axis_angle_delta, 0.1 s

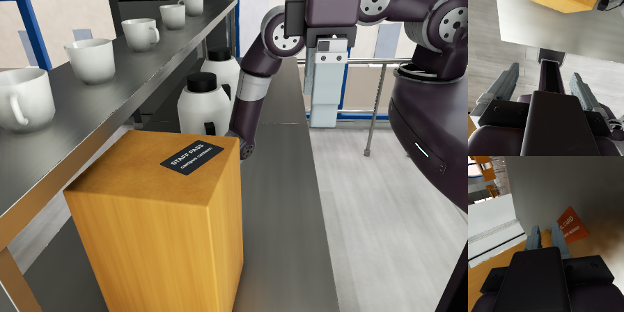R 603 -30 44, 64 54 -55, -42 -36 -84, 22. L 322 135 393, 0 0 -100, 0 -100 0, 94. Camera 376 530 546, 12 -85 -52, -99 -12 -4

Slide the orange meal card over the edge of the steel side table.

right position: 0.7 0.7 -1.8; rotation: 0.11 -0.81 -0.57 0.1
left position: 0.1 0.0 0.0
